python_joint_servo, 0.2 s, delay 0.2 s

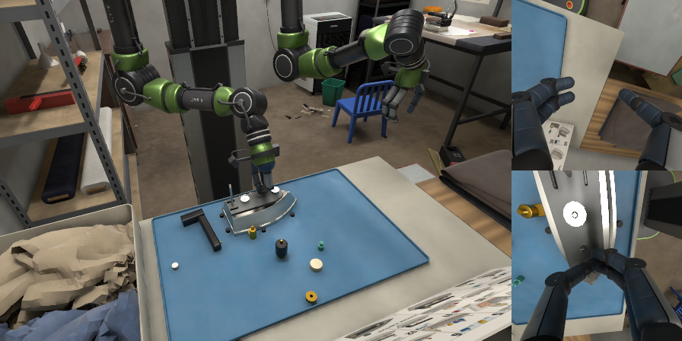R joints -45 -10 104 -26 -67 -130, 362 14 877, -5 4 -100, -100 -1 5, 0, tips 0 -1 142, 12 1 144, -12 2 144. L joints 23 -3 121 -41 -105 -116, 380 422 1018, 0 0 -100, -20 98 0, 60, tips 0 39 137, 12 -38 138, -12 -38 138. Torso joints 749. Base. Camera 975 -220 1419, -76 26 -59, 36 93 -4
right.servo_j([-0.794, -0.173, 1.820, -0.456, -1.177, -2.266])
right.gripper.move(0.000)
right.move_thumb(0.000, -0.001, 0.142)
right.move_index(0.012, 0.001, 0.144)
right.move_middle(-0.012, 0.002, 0.144)
left.servo_j([0.397, -0.048, 2.108, -0.708, -1.825, -2.033])
left.gripper.move(0.060)
left.move_thumb(0.000, 0.039, 0.137)
left.move_index(0.012, -0.038, 0.138)
left.move_middle(-0.012, -0.038, 0.138)
torso.move(0.749)
base.move(0.000, 0.000, 0.000)

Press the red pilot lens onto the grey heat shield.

right.servo_j([-0.793, -0.174, 1.809, -0.455, -1.165, -2.262])
right.move_thumb(0.000, 0.002, 0.141)
right.move_index(0.012, -0.001, 0.143)
right.move_middle(-0.012, 0.000, 0.143)
left.servo_j([0.397, -0.047, 2.108, -0.709, -1.826, -2.034])
left.move_index(0.012, -0.037, 0.138)
left.move_middle(-0.012, -0.037, 0.138)
